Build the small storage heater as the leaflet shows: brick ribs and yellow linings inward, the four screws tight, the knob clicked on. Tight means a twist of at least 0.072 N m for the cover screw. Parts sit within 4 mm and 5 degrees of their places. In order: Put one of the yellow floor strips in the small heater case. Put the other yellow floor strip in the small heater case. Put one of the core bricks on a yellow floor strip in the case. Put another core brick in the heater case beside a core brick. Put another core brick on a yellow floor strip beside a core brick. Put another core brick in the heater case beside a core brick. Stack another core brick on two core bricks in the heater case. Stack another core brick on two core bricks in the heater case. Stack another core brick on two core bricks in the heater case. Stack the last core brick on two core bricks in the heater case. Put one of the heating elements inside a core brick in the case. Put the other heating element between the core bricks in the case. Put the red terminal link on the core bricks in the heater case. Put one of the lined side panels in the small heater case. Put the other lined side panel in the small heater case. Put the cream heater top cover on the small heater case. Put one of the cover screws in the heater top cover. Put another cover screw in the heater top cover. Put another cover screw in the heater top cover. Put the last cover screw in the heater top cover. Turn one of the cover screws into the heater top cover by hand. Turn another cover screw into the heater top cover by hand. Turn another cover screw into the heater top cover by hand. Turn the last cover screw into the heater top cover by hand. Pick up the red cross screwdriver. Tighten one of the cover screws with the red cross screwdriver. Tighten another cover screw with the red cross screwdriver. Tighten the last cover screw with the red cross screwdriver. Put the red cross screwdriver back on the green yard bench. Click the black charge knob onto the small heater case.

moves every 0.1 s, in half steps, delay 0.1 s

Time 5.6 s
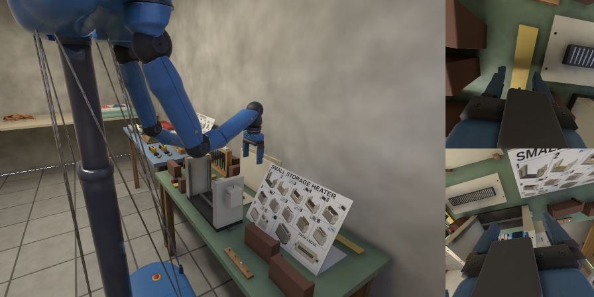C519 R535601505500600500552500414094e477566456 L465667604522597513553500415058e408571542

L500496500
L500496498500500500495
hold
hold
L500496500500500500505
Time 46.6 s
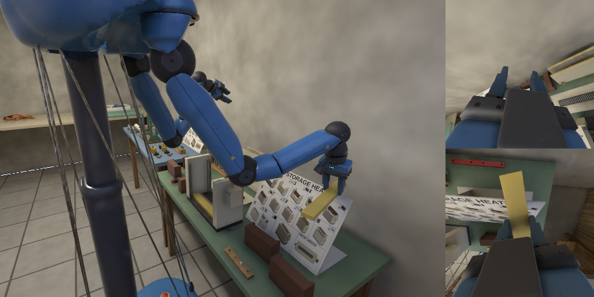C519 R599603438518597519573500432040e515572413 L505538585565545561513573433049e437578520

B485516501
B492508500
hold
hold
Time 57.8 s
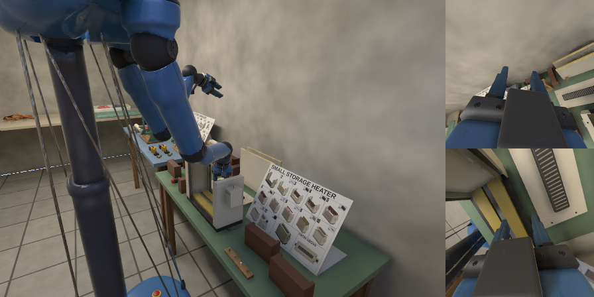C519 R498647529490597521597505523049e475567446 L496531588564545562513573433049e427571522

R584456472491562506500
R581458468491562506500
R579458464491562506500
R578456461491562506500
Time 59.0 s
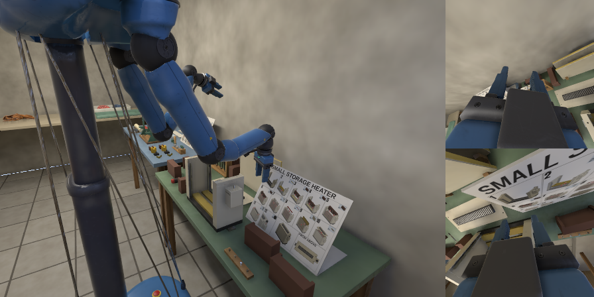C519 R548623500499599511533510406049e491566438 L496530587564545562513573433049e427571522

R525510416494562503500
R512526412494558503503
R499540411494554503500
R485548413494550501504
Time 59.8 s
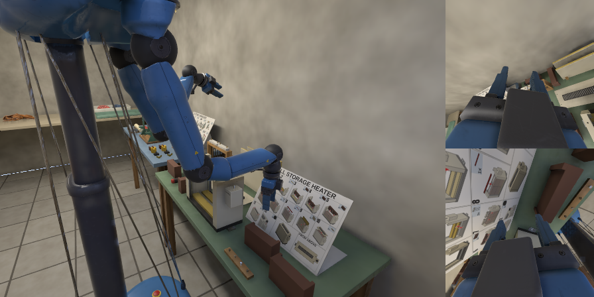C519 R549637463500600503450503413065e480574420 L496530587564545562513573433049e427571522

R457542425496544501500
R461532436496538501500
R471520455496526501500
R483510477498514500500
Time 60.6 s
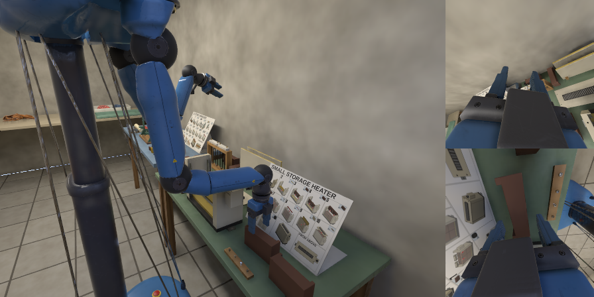C519 R537649443500600500421500439069e466577410 L496530587564545562513573433049e427571522

hold
R500496500500500500504
R500496500500500500497
hold
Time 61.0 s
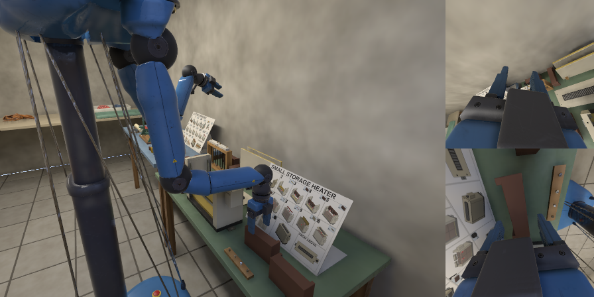C519 R537649443500600500421500439073e466577410 L496530587564545562513573433049e427571522

hold
hold
hold
R508504490500502500500
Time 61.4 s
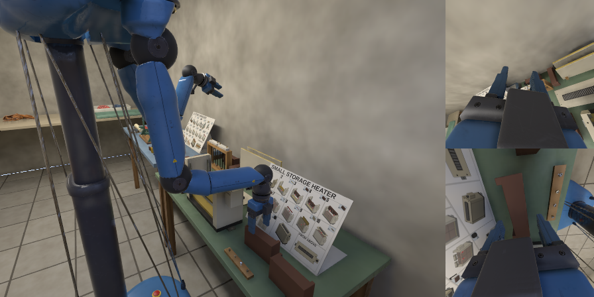C519 R537649443500600500421500439070e466577410 L496530587564545562513573433049e427571522

R515516483
R511532486500502500500
R505540493
R502528498
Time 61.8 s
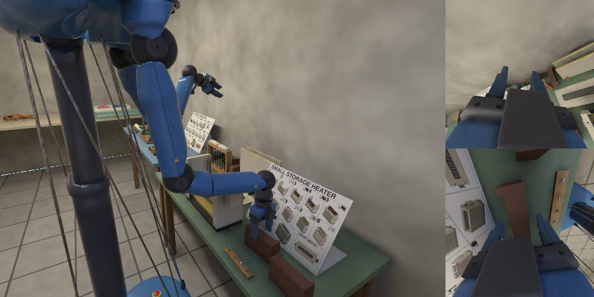C519 R539655441500600500420500440070e468577410 L496530587564545562513573433049e427571522

R500512500
R500502500
hold
hold
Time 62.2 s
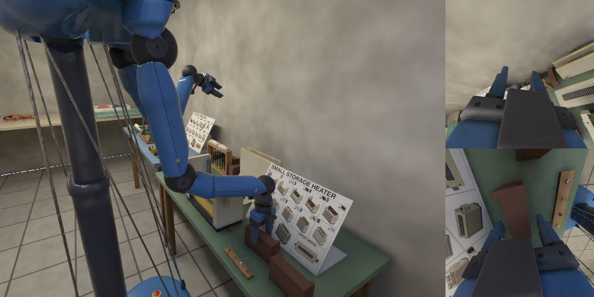C519 R540659440500600500420500440070e469577411 L496530587564545562513573433049e427571522

R500496500500500500460
R500496500500500500460
R500496500500500500460
hold
R498494500
R498494500500500500460
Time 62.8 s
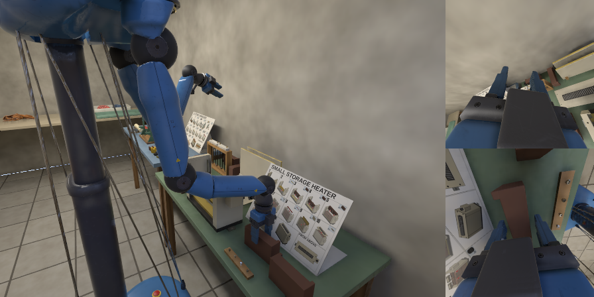C519 R540659440500600500420500440054e469577411 L496530587564545562513573433049e427571522

R500496500500500500460
hold
R500494500
R500488500
R500478500
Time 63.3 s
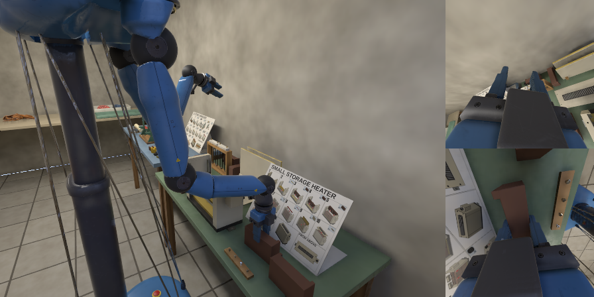C519 R540659441500600500420500440040e469577411 L496530587564545562513573433049e427571522

R500460500
R502444502
R500438502
R498448500
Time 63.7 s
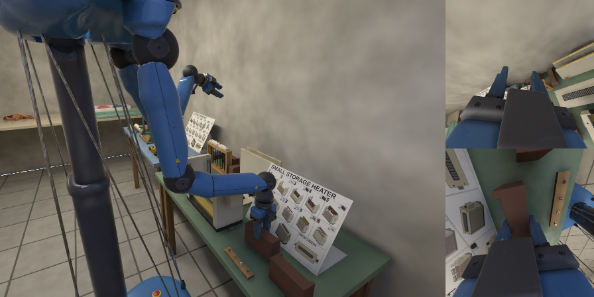C519 R540654440500600500420499440040e467577410 L496531587564546562513573433049e427571522

R498468500
hold
hold
hold
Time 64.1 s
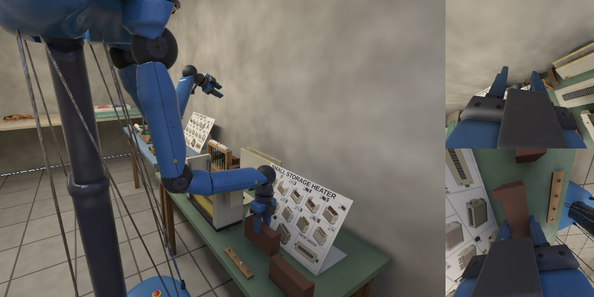C519 R539649440500600500420500440040e466577410 L496530587564545562513573433049e427571522

R510470508502496498500
R520450521501490496500
R533424534503484493500
R541408543504478491500
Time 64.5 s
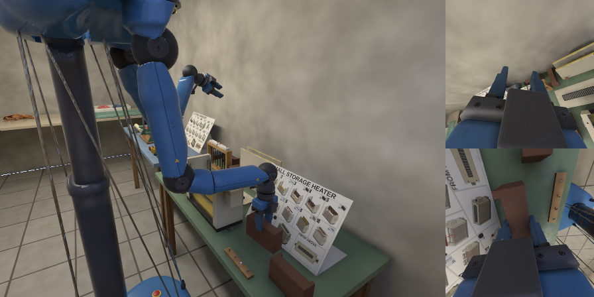C519 R542645442501600500422501437040e468577411 L496530587564545562513573433049e427571522

R544396547506474489500
R538394548504474487500
R531392547504474487500
R525390546506474487500
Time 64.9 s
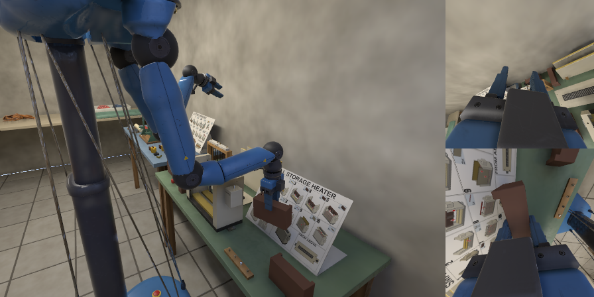C519 R551626452508600503436508424040e475576415 L496531588564546562513573433049e427571522

R519386545506472487500
R511388547504470487500
R505394556502462487500
R496404566498452488500
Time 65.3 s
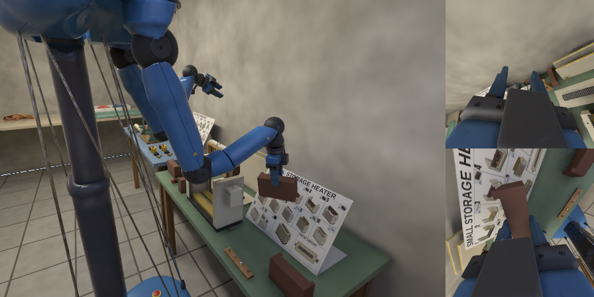C519 R556607461515599508453514413040e482574420 L496531587564545562513573433049e427571522

R488422576496442491500
R481442581495438493500
R477462580493436495500
R472476579491434498500
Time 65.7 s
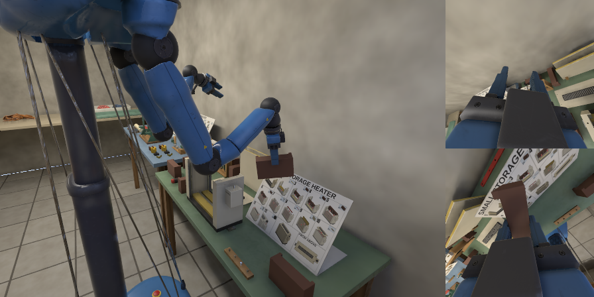C519 R554590479517598512497513401040e488570429 L496531588564546562513573433049e427571522

R468484577489434498500
R464486576489436498500
R458486575489436498500
R451486575492436500500
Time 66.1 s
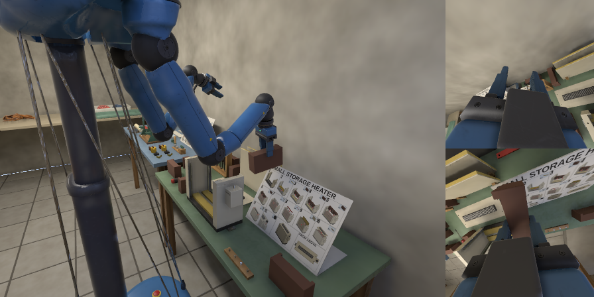C519 R548589496511599511547504412040e491566439 L496531588564546562513573433049e427571522

R447484573492436500500
R444484570492434500500
R441484566492434500500
R439488565494436501500
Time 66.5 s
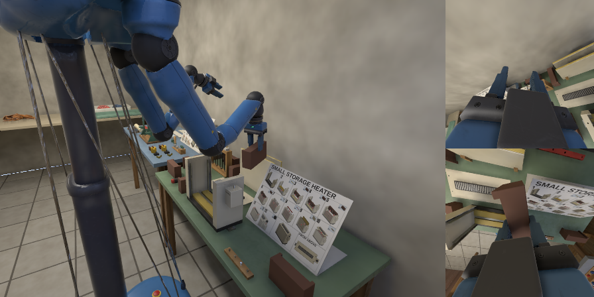C519 R538589513506600508584499446040e490561449 L496531588564546562513573433049e427571522

R435492563494436501500
R433494562494434499500
R431502562494434501500
R430510560494436501500
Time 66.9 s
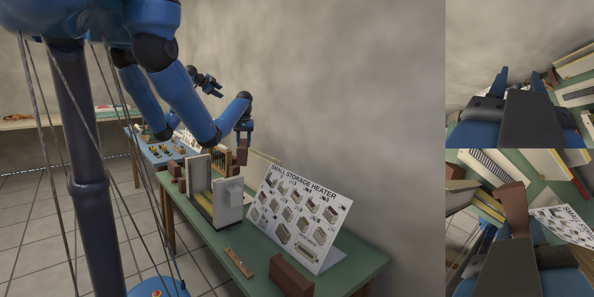C519 R526591526503600504599498488040e486556458 L496531588564546562513573433049e427571522

R427516555496438501500
R430520548496442501500
R445512533498456500500
R465502517500472500500
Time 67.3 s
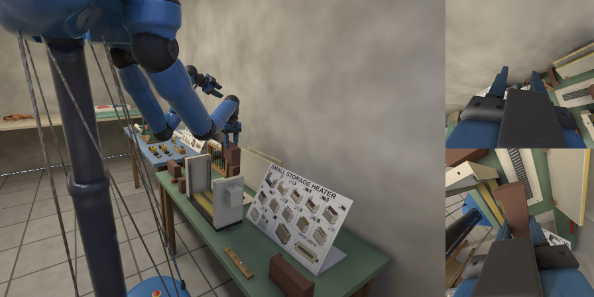C519 R509598541500600501591499542040e481552466 L496531588564546562513573432049e427571522

R485492505500488500500
hold
hold
hold
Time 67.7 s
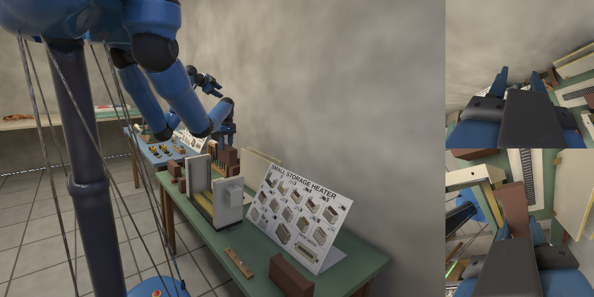C519 R504600544500600500585500553040e479551468 L496531588564546562513573432049e427571522

hold
hold
hold
hold
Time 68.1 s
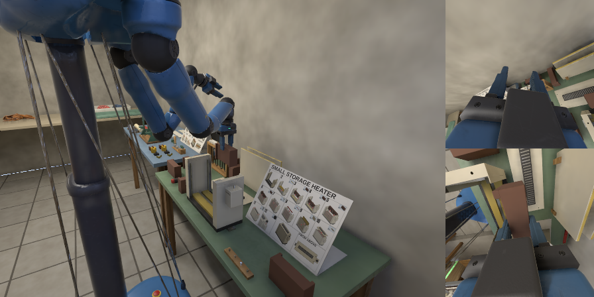C519 R504600544500600500585500553040e479551468 L496531588564546561513573432049e427571522

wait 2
R498484498
R495484497
hold
R498484498
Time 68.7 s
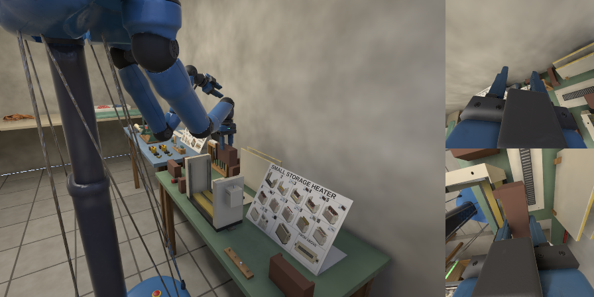C519 R504600544500600500585500553040e479551468 L496531588564546561513573432049e427571522

hold
hold
R483484487
R465484476
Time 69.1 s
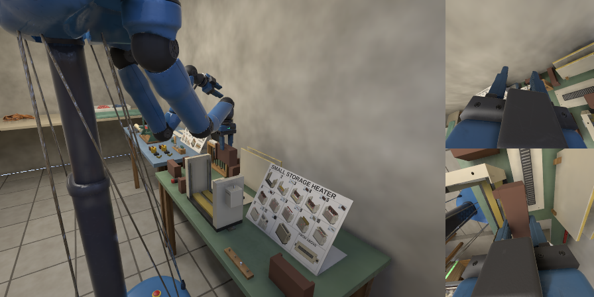C519 R504600544500600500585500553040e479551468 L496531588564546561513573432049e427571522

R442488462
R425492451498498500500
R423512452
R436534462
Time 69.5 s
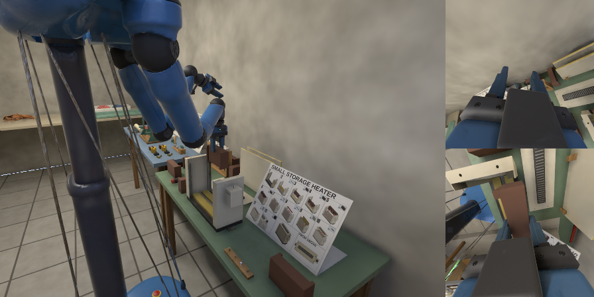C519 R490601535500600500584500554040e473559461 L496531588564546561513573432049e427571522

R461558475
R486572489
R498578498
R500578500
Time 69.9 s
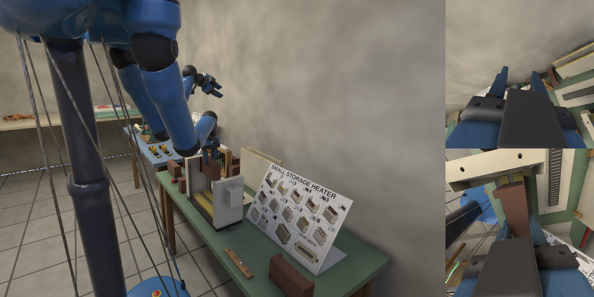C519 R483618531500600500584500554040e468564453 L496531588564545562513573432049e427571522

R498578500
R498574500
R498562509
R498546519
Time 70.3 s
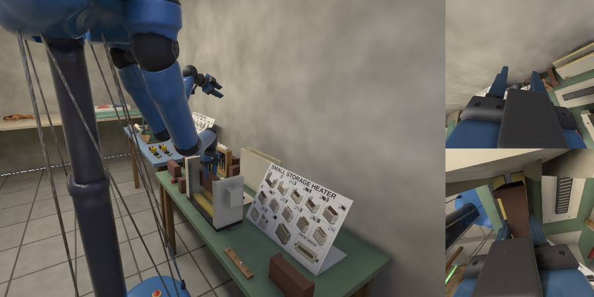C519 R483639531500600499584501554040e468564454 L496531588564546562513573432049e427571522

R499528527
R499516527
R499506516
R498500502
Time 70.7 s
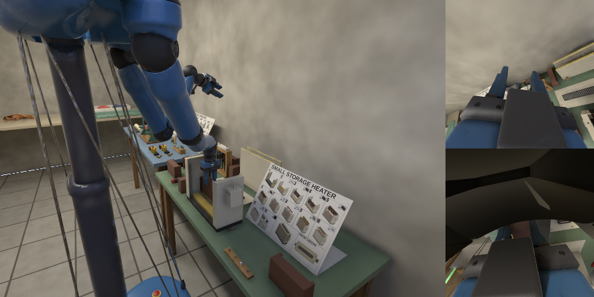C519 R482648536500600499584501554040e469557464 L496531588564546562513573432049e427571522

R502492498
R502490498
hold
hold
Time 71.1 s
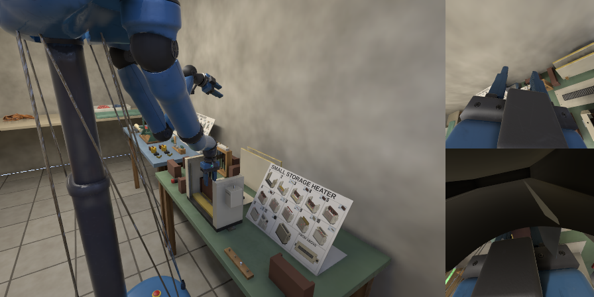C519 R482649536500600500584500554040e469555466 L496531588564545562513573433049e427571522

R500498500500500500514
R502498500500500500507
hold
hold
R500498498
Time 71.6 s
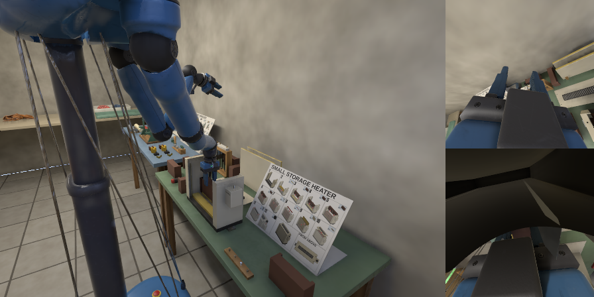C519 R483649536500600500584500554044e470554466 L495530587564545562513573433049e427571522

hold
R499494496 L500496500
R500476498 L503506506493496497500
R500458498 L509524515483490495500
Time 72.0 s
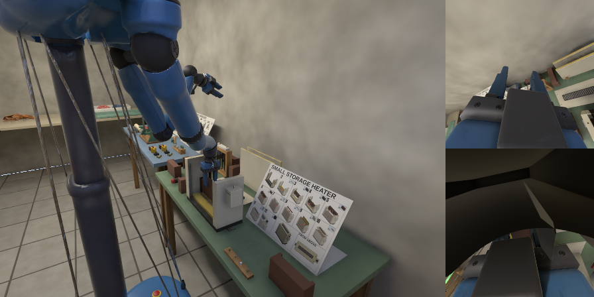C519 R483649537500600500584500554047e469555466 L496531588564545562513573433049e427571522

R500448498 L517550527470482494500
R504450497 L524574538459476490500
R519468494500504500500 L522588543453470489500
R539484490500510500500 L518594541451466489500
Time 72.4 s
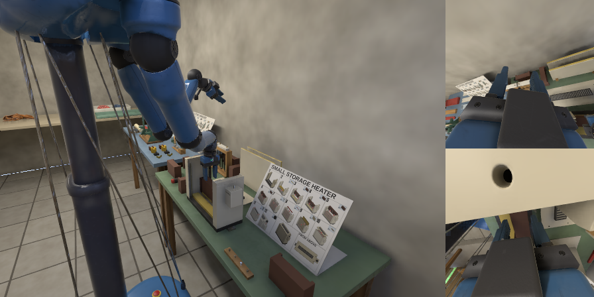C519 R483641536500600500584500554047e469559460 L499540592560553559523559423049e427570523

R567488479502516500500 L515598534453462489500
R590484470504520497500 L510600529453460491500
R598482461504522497500 L505600524456458492500
R597480455504524499500 L500600520458456492500
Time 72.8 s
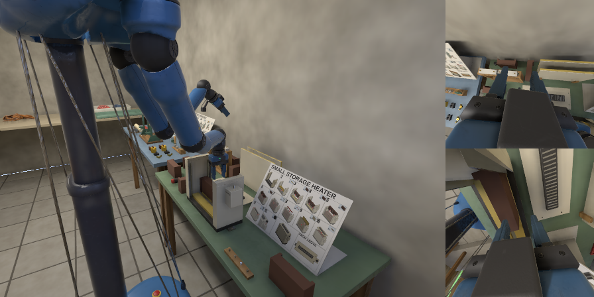C519 R497637532501600502590498544047e473562456 L503565602549571550553522418049e428569525

R594480451506524499500 L495602517458456494500
R592480448506524497500 L490604512458454496500
R589480442503524495500 L483604507461450497500
R586478437503524495500 L480602502463450497500
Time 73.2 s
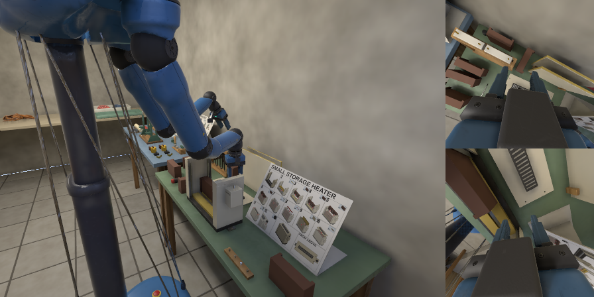C519 R518633521502600506596496527047e480565447 L502590606537584539579495438049e430568528

R580476432504524497500 L477600494465448499500
R575478426504524497500 L471600489466446503500
R573478423503524495500 L466598484468446504500
R570476419503524495500 L461594479468446504504
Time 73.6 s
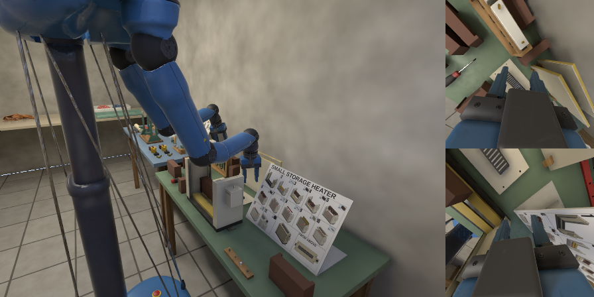C519 R536629506506600508599493508047e483568438 L497614605523594527596483478049e430567530

R563474416503524495500 L456592474471444508500
R559474413503524495500 L455590470473442509500
R554474408502524498500 L452584464476444511497
R549474407501524496500 L454572464478450510500
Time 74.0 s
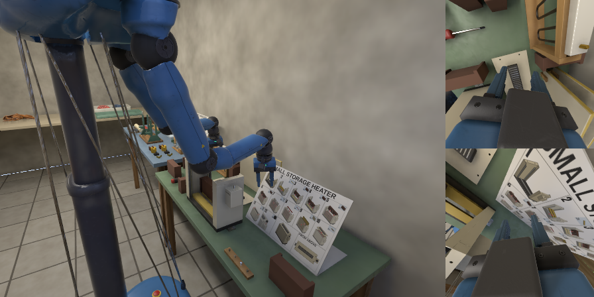C519 R551625487511599509599490489047e484571429 L488636600509599511596488524053e431565533

R543472404501524496500 L466550472485462509500
R538472401503524495500 L478528480491476508500
R531470398503526495500 L488510488
R525470397501526496500 L495498497498498500500
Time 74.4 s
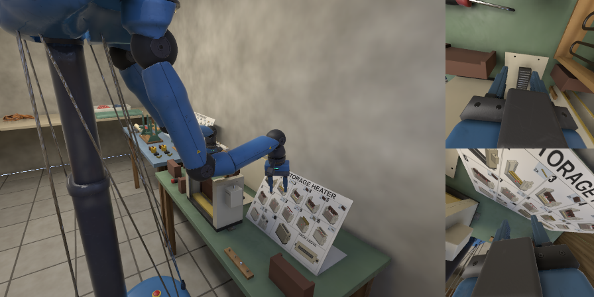C519 R561620466515598509595488471047e483573421 L480649593500600500585500553050e432564535

R519470397501526494500 L500494500
R512470396501526494500
R506468395499526494500
R500466396499526494500
